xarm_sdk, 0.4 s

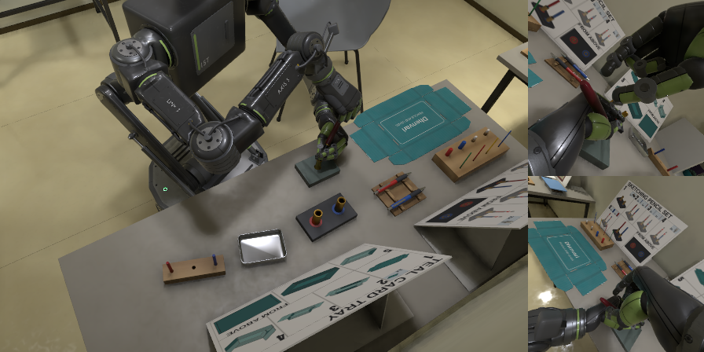R 479 46 886, -2 17 -98, 100 8 0, 14, tips 15 26 124, 15 67 125, 6 44 74, -10 40 66, -22 39 60. L 486 -54 819, 0 -100 0, -100 0 0, 0, tips 16 -49 122, 24 -54 126, 5 -45 122, -10 -43 56, -22 -42 51. Base. Camera 706 -637 1640, -30 45 -84, 81 59 3
right.set_servo_cartesian([478.9, 45.6, 885.6, -179.7, -10.1, 94.6])
right.set_gripper_position(121)
right.move_thumb(14.9, 26.4, 124.2)
right.move_index(15.4, 66.6, 125.4)
right.move_middle(6.0, 43.6, 74.3)
right.move_ring(-10.2, 40.0, 66.2)
right.move_little(-21.5, 39.3, 59.8)
left.set_servo_cartesian([485.6, -53.7, 818.8, -36.4, -89.8, 126.3])
left.set_gripper_position(0)
left.move_thumb(16.4, -49.0, 122.4)
left.move_index(24.3, -54.4, 126.3)
left.move_middle(5.4, -45.1, 122.4)
left.move_ring(-9.7, -42.9, 56.0)
left.move_little(-22.2, -41.6, 50.7)
base.move(0.0, 0.0, 0.0)

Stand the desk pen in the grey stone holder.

right.set_servo_cartesian([478.3, 44.4, 884.4, -179.7, -10.1, 94.6])
right.set_gripper_position(75)
right.move_thumb(14.9, 30.4, 123.2)
right.move_index(15.4, 62.6, 124.4)
right.move_middle(6.0, 43.6, 73.3)
right.move_ring(-10.2, 40.0, 65.2)
right.move_little(-21.5, 39.3, 58.8)
left.set_servo_cartesian([485.7, -53.8, 818.8, -44.8, -89.8, 134.8])
left.move_thumb(16.4, -56.2, 119.4)
left.move_index(22.0, -45.7, 123.1)
left.move_middle(5.5, -44.2, 121.9)
left.move_ring(-9.8, -43.0, 55.9)
left.move_little(-21.2, -41.1, 51.2)
